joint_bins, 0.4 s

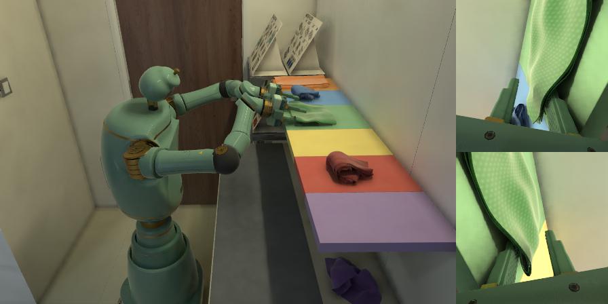R joints 107 21 -76 98 58 -101 13, 654 -60 1260, 97 0 -25, 25 0 97, 35. L joints 109 25 -79 101 60 -98 14, 650 80 1260, 97 -1 -25, -25 0 -97, 36. Torso joints 302. Base. Camera 414 -1236 1767, -3 87 -49, 100 2 -3

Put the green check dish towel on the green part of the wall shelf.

134 126 134 124 154 116 125 96 135 126 133 125 153 118 124 96 128 128 128 128
